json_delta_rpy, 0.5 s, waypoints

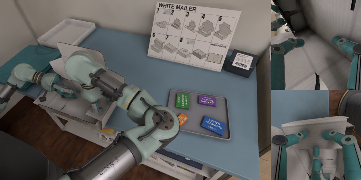R 473 -100 961, 14 5 -99, -78 62 -8, 39, tips 0 -29 147, 21 11 145, -25 15 146. L 523 86 917, 26 -87 -42, -28 35 -90, 68, tips 0 49 146, 32 -19 146, -35 -21 146. Base. Camera 168 -425 1511, 58 30 -76, 40 -91 -6

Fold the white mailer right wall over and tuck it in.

{"right": {"position": {"x": -3.6, "y": -11.7, "z": -5.9}, "rotation": {"roll": 4.0, "pitch": -5.5, "yaw": -21.4}, "grip": 0.38, "thumb": {"thumb_x": 0.0, "thumb_y": -0.3, "thumb_z": -0.5}, "index": {"index_x": 20.0, "index_y": 12.0, "index_z": 5.0}, "middle": {"middle_x": -0.3, "middle_y": 0.3, "middle_z": 0.1}}, "left": {"position": {"x": -2.4, "y": 1.8, "z": -26.5}, "rotation": {"roll": 2.8, "pitch": -0.5, "yaw": -0.1}, "grip": 0.69, "thumb": {"thumb_x": 0.0, "thumb_y": 9.4, "thumb_z": 0.3}, "index": {"index_x": 16.4, "index_y": -9.6, "index_z": 0.5}, "middle": {"middle_x": -16.7, "middle_y": -9.1, "middle_z": 0.5}}, "base": {"forward": -0.1, "left": 0.0, "turn_left": 0.0}}
